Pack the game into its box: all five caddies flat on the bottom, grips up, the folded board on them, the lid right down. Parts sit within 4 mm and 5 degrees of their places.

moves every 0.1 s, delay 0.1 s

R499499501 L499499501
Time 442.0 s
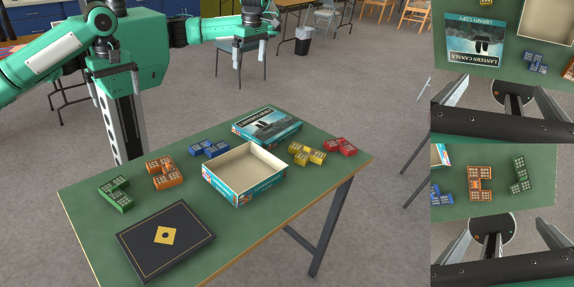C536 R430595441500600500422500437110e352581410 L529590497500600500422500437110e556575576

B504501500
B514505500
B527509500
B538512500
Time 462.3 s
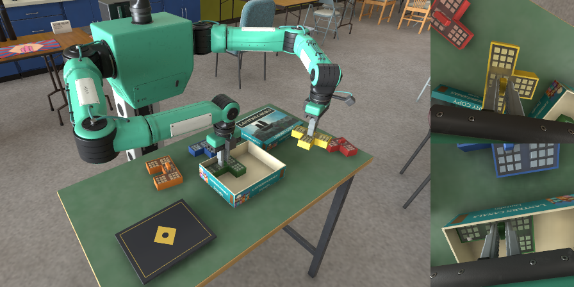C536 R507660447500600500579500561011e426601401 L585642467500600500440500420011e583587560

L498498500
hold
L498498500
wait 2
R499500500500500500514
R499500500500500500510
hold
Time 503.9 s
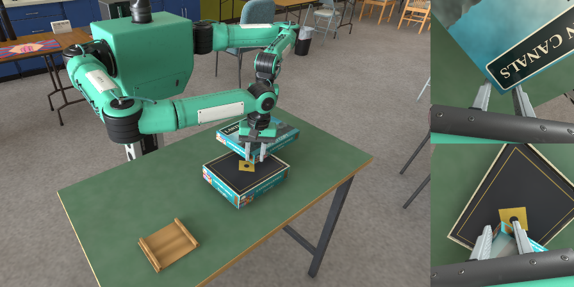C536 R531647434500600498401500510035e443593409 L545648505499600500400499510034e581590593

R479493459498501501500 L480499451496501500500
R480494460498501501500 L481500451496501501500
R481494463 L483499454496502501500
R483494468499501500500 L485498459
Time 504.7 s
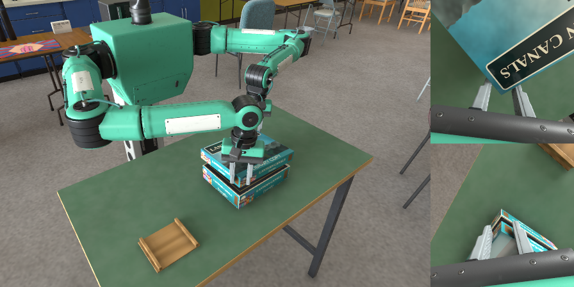C536 R517642404498600491401499513034e426589400 L534648475498600493401499512034e583590559

L498498496498500500500
hold
R500500505 L498498497
R501504506 L498502498
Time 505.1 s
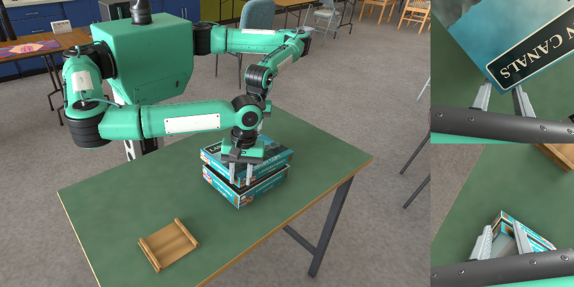C536 R517642404498600491401499513034e425589400 L534648474498600493401499512034e583590558

R502508506501499500500 L498507498
R502509507 L498508498
R501508506 L498506497
R500504503 L498502495
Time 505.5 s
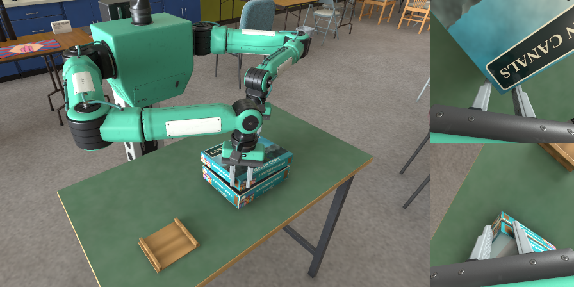C536 R518645404498600491401499513034e426590400 L534651475498600493401499512034e583591558

R499501500 L498499492
R499500499 L498498491
R500502500502500499500 L498499492500500500500
R500506502503500499500 L498500494501500499500
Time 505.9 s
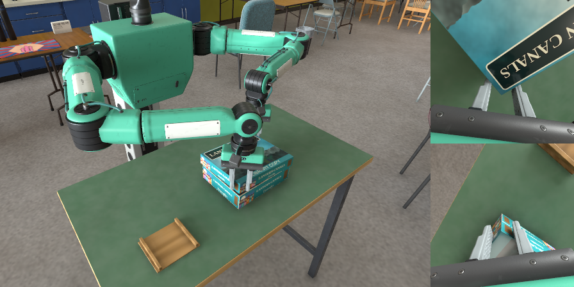C536 R518647402498600491401499513034e426591400 L534652473498600493401499512034e583592557

R500510503504499499500 L498500495502500499500
R500513503505499499500 L497501495503500499500
R500513504505500499500 L497502495503500499500
R500513505505500499500 L497505496502500499500
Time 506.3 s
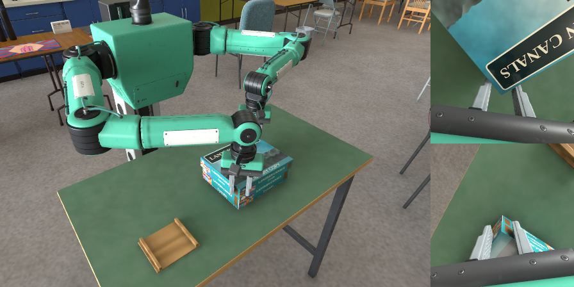C536 R518651402499600496401499513034e425594400 L534653472499600498401499512034e582592553

R500514506 L498507496501500499500
R500513506502499499500 L498509496
R500510506 L498510497
R500508506 L498509497
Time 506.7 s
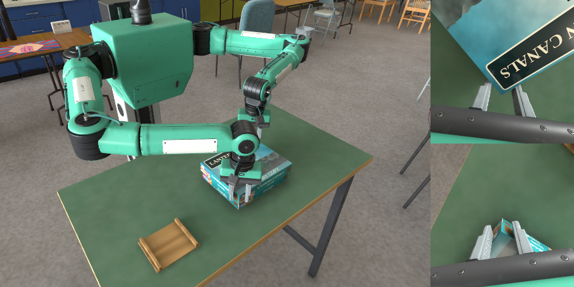C536 R517657401500600499401500513034e424598400 L534657472500600501401500512034e582593551

R500507506 L498507497499500501500
R500504506 L497503496
hold
hold
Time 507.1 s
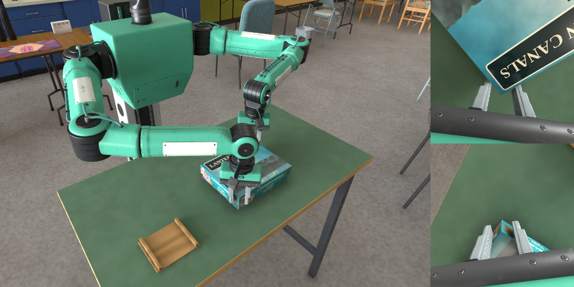C536 R517659401500600499401500513034e424599400 L534659472500600501401500512034e581595551

R500502506501500500516 L498501496499500500516
hold
hold
hold
R499492501 L498493502
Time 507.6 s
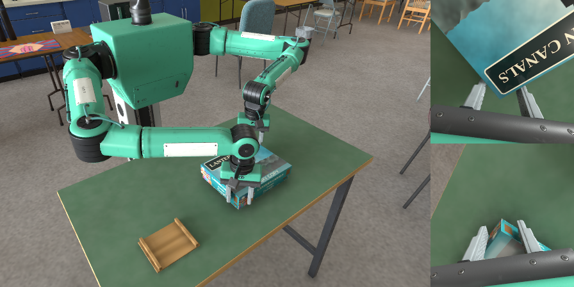C536 R518660403500600500401500513050e424599400 L534660471500600501401500512050e581595550

R498482500 L498483502
R498471498500500500503 L500472503500500500503
R498463495 L502463506
R498459492500500500505e501490500 L503458509500500500504e502479509
